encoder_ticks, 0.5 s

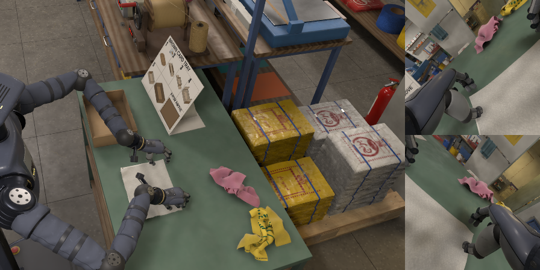R joints 63 43 -80 101 23 -58 65, 622 -157 863, 23 -1 -97, 96 13 23, 43, tips 15 18 124, 24 76 125, 6 76 125, -10 41 63, -22 39 59. L joints 83 30 -108 97 26 -57 87, 624 77 863, 23 0 -97, -96 14 -23, 42, tips 15 -18 124, 23 -76 126, 6 -75 125, -10 -41 64, -21 -39 58. Torso joints 679. Base. Camera 224 -1038 2270, 33 62 -72, 93 -36 11
2759,2535,1133,3198,2309,1390,2788,43,15,18,124,24,76,125,6,76,125,-10,41,63,-22,39,59,2996,2385,819,3151,2343,1400,3043,42,15,-18,124,23,-76,126,6,-75,125,-10,-41,64,-21,-39,58,679,0,0,2048

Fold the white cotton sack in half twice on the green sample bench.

2785,2508,1144,3135,2312,1421,2763,45,15,15,125,24,76,125,6,76,125,-10,40,66,-21,39,60,3019,2364,820,3088,2351,1438,3023,43,15,-17,124,23,-76,126,6,-75,125,-10,-41,66,-21,-40,59,678,0,0,2048
